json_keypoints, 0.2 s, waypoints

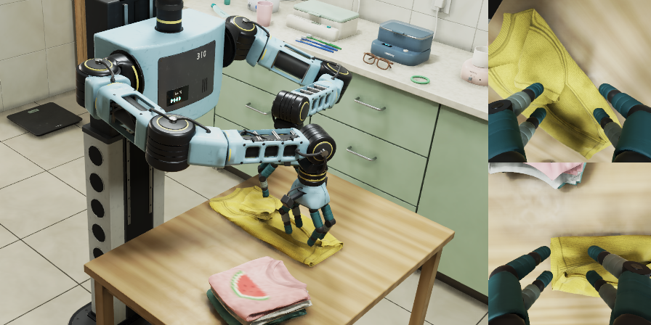R 524 -37 875, 1 0 -100, -100 5 -1, 45, tips 18 -31 131, 19 30 131, -19 30 131, -19 -31 131. L 378 70 875, -1 0 -100, 74 67 0, 68, tips 19 44 131, 19 -40 132, -19 -40 132, -19 41 132. Base. Camera 1196 -1152 1766, -53 69 -49, 77 64 7
{"right": {"points": [523.0, -37.6, 995.4, 556.3, -38.6, 875.6, 491.2, -35.6, 875.2], "thumb": [18.4, -31.0, 131.1], "index": [18.6, 30.3, 131.1], "middle": [-18.6, 30.0, 131.1], "ring": [-18.6, -30.9, 131.0]}, "left": {"points": [378.8, 70.3, 995.2, 410.6, 99.7, 875.0, 345.4, 41.1, 875.4], "thumb": [18.6, 43.9, 131.3], "index": [18.6, -40.1, 131.8], "middle": [-18.6, -39.8, 131.8], "ring": [-18.6, 40.6, 132.0]}, "base": [0.0, 0.0, 0.000]}

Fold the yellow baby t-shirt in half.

{"right": {"points": [524.4, -43.5, 996.8, 557.4, -44.3, 876.9, 492.6, -41.9, 876.6], "thumb": [18.3, -31.0, 131.1], "index": [18.6, 29.9, 131.0], "ring": [-18.6, -31.2, 131.0]}, "left": {"points": [400.1, 73.3, 995.6, 437.8, 99.1, 875.8, 362.7, 48.5, 875.5], "thumb": [18.7, 43.7, 131.0], "index": [18.6, -43.5, 131.0], "middle": [-18.6, -43.4, 131.0], "ring": [-18.6, 44.1, 131.2]}, "base": [-0.1, 0.1, 0.000]}
